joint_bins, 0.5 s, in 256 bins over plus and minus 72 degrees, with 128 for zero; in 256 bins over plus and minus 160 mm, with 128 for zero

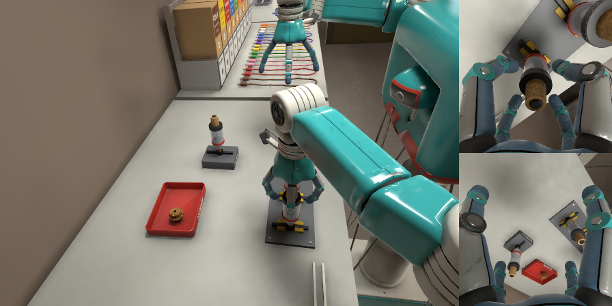R joints 93 29 -50 91 96 -114 -7, 416 -48 256, 0 0 -100, 0 100 0, 126, tips 0 -73 123, 72 0 123, 0 72 123, -72 0 123. L joints 65 70 -54 118 -88 95 -33, 404 287 116, 0 0 -100, -7 -100 0, 56, tips 0 35 123, 35 0 123, 0 -34 123, -34 0 123. Torso joints 457. Base. Camera 425 689 564, 19 -76 -63, -98 -16 -10

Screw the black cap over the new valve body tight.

128 128 128 128 128 128 128 255 128 128 128 128 128 128 128 128 128 128 128 128 128 128 128 128 128 128 231 113 128 128 128 128 128 128 128 128 128 128 128 128 128 128 128 128
